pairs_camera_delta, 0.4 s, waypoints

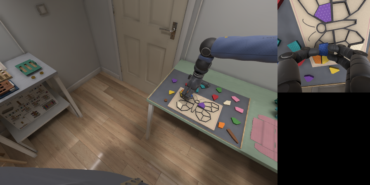R 350 17 883, 1 66 75, -76 50 -42, 23, tips 0 -25 159, 15 20 160, -15 21 160. Camera 715, 0 -67 -75

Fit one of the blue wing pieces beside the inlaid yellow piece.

position x=-21 y=+10 z=+0 rotation rx=+0.0 ry=+1.1 rz=+1.5 grip=-15 thumb thumb_x=+0 thumb_y=+4 thumb_z=-2 index index_x=+0 index_y=-3 index_z=-1 middle middle_x=+0 middle_y=-3 middle_z=-1
